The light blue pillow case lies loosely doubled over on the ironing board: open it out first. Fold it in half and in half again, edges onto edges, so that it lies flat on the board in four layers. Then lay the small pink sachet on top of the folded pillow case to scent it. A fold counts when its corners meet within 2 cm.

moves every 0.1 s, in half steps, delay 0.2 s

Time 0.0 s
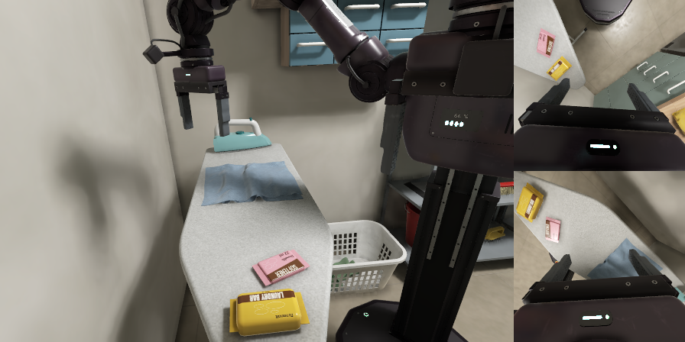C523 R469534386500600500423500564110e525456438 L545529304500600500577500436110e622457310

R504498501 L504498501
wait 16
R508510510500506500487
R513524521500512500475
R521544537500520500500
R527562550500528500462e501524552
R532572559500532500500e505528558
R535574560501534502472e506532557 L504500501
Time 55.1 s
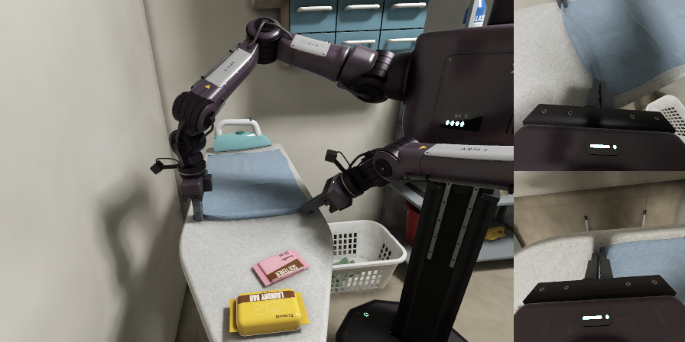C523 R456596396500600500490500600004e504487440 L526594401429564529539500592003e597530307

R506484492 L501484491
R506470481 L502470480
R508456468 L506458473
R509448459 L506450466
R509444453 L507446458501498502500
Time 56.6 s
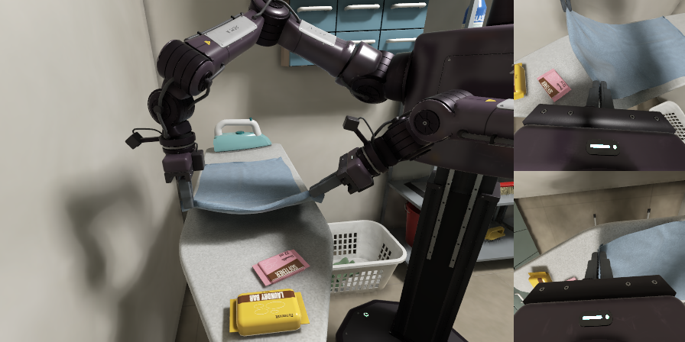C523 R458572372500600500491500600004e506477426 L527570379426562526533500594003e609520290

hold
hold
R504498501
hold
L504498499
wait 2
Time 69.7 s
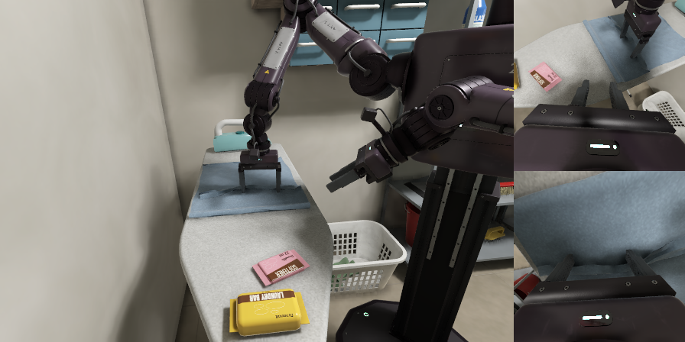C523 R497595431500600500400500504098e532467464 L538567384430565530539500592038e610523290

R503490520500502500500
R502488518
R503492520
R503496522
R501502523
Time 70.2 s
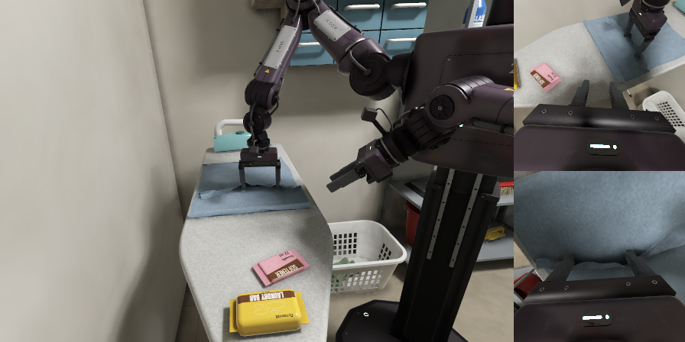C523 R497594436500600500400500505098e535465464 L538567384430564530539500592038e610523290

R503506520
R504508518
R503506514
hold
hold
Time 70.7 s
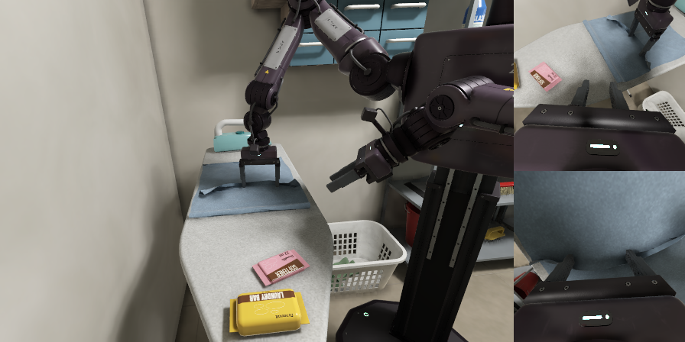C523 R497595441500600500400500505098e536464465 L538567384430565530539500592038e610523290

R502498499
hold
hold
R499492496500496500504
R490486491500492500508
R475486483500488500500
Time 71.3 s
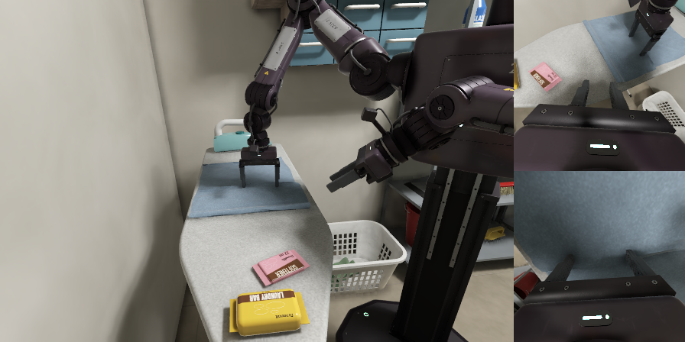C523 R497596442500600500400500505098e536465465 L538567384430564530539500592038e610523290

R465494478500482500500
R468504481500484500500
R479512488500490500500
R492510494
R499506503
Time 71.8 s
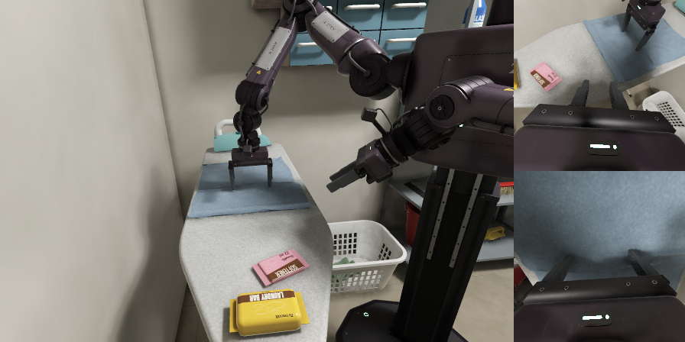C523 R490595437501600500400501492106e532466463 L538567384430565530539500592038e610523290

R501502510
R501500521501500502500
R499500534
R498500545
R495500554
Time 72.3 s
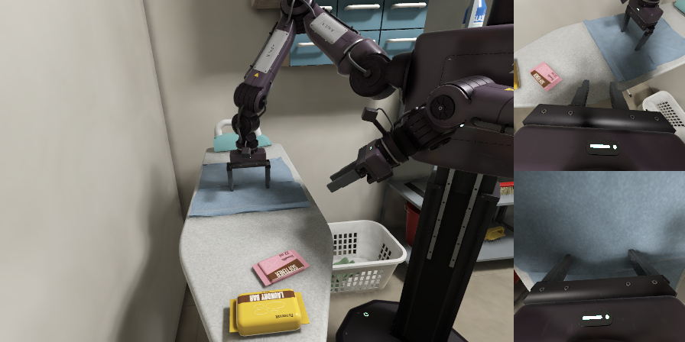C523 R488596440500600500400500491106e531468463 L539567384430564530539500592038e610523290

R495500561
R494500565
R494500565
R494500565
R494500563
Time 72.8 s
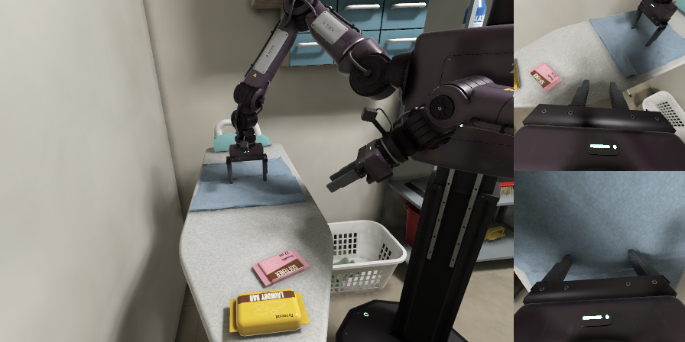C523 R486596455500600500400500491106e533466464 L538567384430564530539500592038e610523290

R497500554
R498500539
R501500521
hold
hold
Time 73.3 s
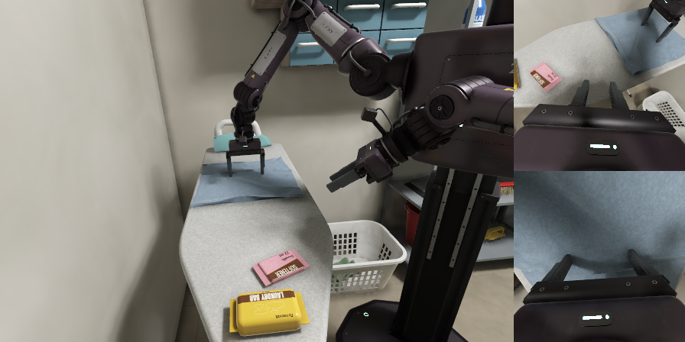C523 R485596469500600500400500491106e534466465 L538567384430564530539500592038e610523290

hold
R502500512
R501500527500498500500
R499500542
R498500551500498500500
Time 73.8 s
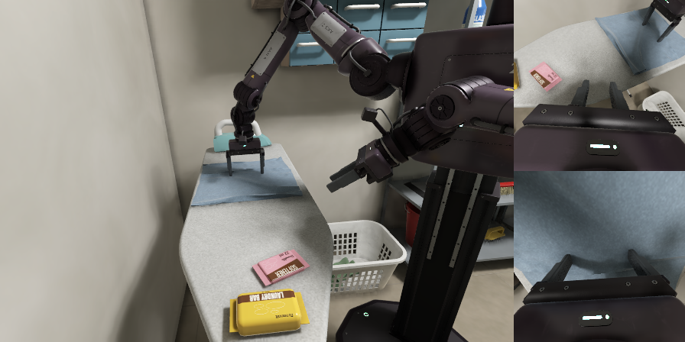C523 R484596470500600500400500491106e534466465 L538567384430564530539500592038e610523290

R498500556500496500500
R498500556500496500500
R498500556
R496500552500498500500
R498500543
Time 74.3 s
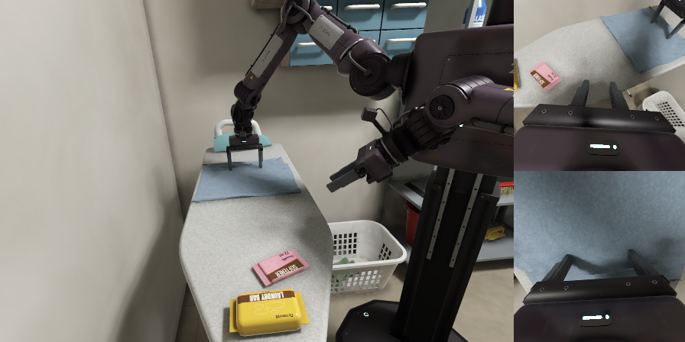C523 R483596484500600500401500488106e533468466 L538567384430564530539500592038e610523290

R499500536
R500500525
R500500519
hold
hold
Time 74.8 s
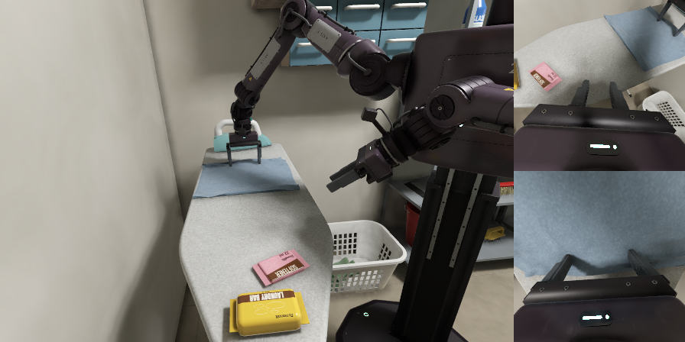C523 R482596494500600499401500487106e532471467 L538567384430564530539500592038e610523290

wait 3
R500500500
R496498499
R496492499
R501486497500500500490
R518480498500500500490
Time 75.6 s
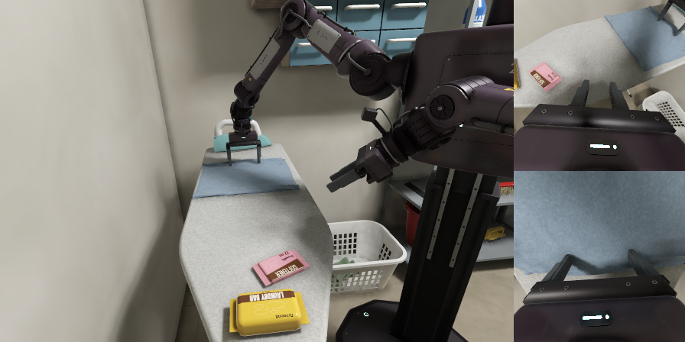C523 R481596495500600500401500487106e532471467 L539567384430564530539500592038e610523290

R535480499501500502471
R551486500501502502500 L504498501
R561494501500504500460
R563498500
R563498498500502500460
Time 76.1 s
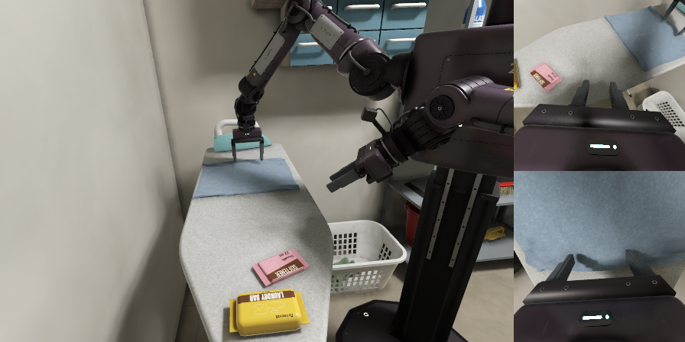C523 R487592495500600500401500488096e536467467 L539567384430564530539500592038e610523290

R563496500500502500460
R565496499500502500470
R563500500
R559504499500502500500e511490496
R548510499
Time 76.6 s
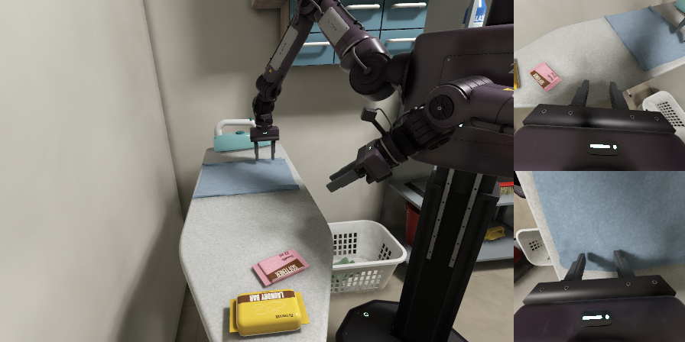C523 R504592495500600500401500490045e544461466 L538567384430565530539500592038e610523290

R534514499
R517516501
R507514502
R502506506
R499500511
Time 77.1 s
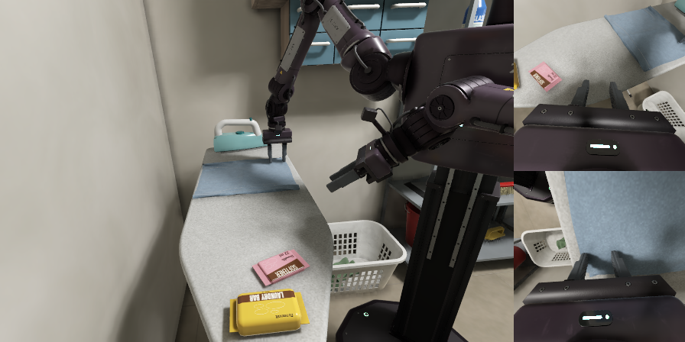C523 R515595494500600500400500491044e546460467 L538567384430564530539500592038e610523290

R497502516
R495500516
R496494514
R501486508
R511474507
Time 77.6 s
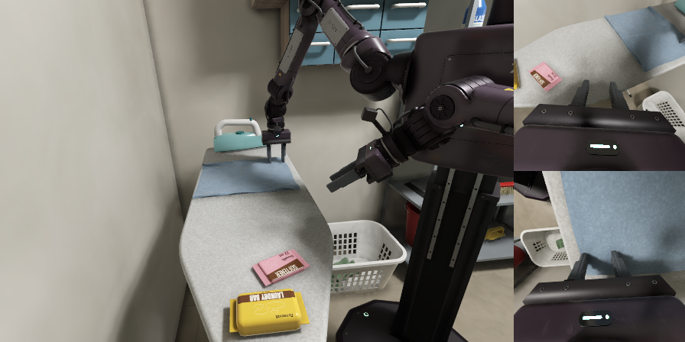C523 R514596497500600500400500491044e545461468 L539567384430564530539500592038e610523290

R519466506
R523466507
R521474506e505484484
R514486504e496492487
hold
